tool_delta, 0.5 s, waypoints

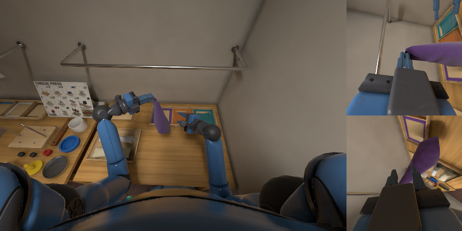R 42 547 386, -55 48 69, -14 75 -64, 40. L -117 418 425, 80 14 59, -11 99 -8, 2. Base. Camera 832, 0 80 59, 100 0 0

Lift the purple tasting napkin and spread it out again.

R520518516493477525504 L504499500500524504498 B500500500
